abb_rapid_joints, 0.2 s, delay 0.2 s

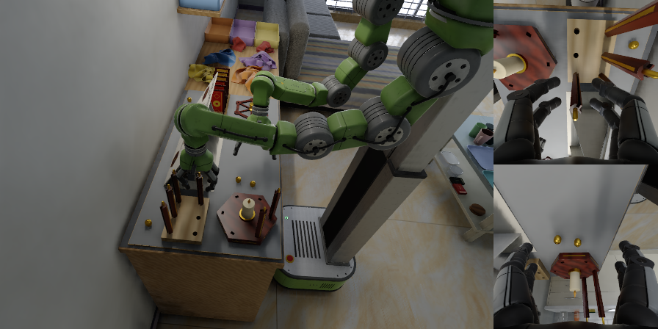R joints -18 -15 29 93 163 120 -16, 406 13 926, 2 43 -90, -100 4 0, 126, tips 19 -74 147, 18 74 147, -18 74 147, -18 -74 147. L joints 2 13 46 43 135 128 -49, 588 214 972, 0 0 -100, 100 -3 0, 47, tips 18 32 147, 18 -31 146, -18 -31 146, -18 31 147. Torso joints 829. Base. Camera 475 736 1645, -4 -68 -74, -100 -3 8
T_ROB_R: MoveAbsJ [-18.0,-14.8,29.1,92.8,163.0,119.8,-15.6], vmax, fine, tool0;
T_ROB_R: g_MoveTo 126.1;
T_ROB_R: Set_thumb [18.7,-73.7,146.8];
T_ROB_R: Set_index [18.4,74.3,146.7];
T_ROB_R: Set_middle [-18.4,74.0,146.7];
T_ROB_R: Set_ring [-18.4,-73.8,146.5];
T_ROB_L: MoveAbsJ [2.0,12.6,46.4,43.4,134.7,127.8,-49.4], vmax, fine, tool0;
T_ROB_L: g_MoveTo 46.8;
T_ROB_L: Set_thumb [18.4,31.5,146.6];
T_ROB_L: Set_index [18.4,-31.3,146.3];
T_ROB_L: Set_middle [-18.4,-31.5,146.3];
T_ROB_L: Set_ring [-18.4,31.4,146.5];
Set_torso [829.0];
Set_base [0.0,0.0,0.0];

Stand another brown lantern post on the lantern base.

T_ROB_R: Set_index [18.4,73.9,146.7];
T_ROB_R: Set_middle [-18.4,73.9,146.8];
T_ROB_R: Set_ring [-18.4,-74.5,146.5];
T_ROB_L: MoveAbsJ [2.5,11.9,47.0,43.7,134.5,128.1,-50.1], vmax, fine, tool0;
T_ROB_L: g_MoveTo 46.6;
T_ROB_L: Set_thumb [18.4,31.3,146.6];
T_ROB_L: Set_index [18.4,-31.2,146.3];
T_ROB_L: Set_middle [-18.4,-31.0,146.0];
T_ROB_L: Set_ring [-18.4,31.4,146.6];
Set_base [0.1,-0.1,0.0];
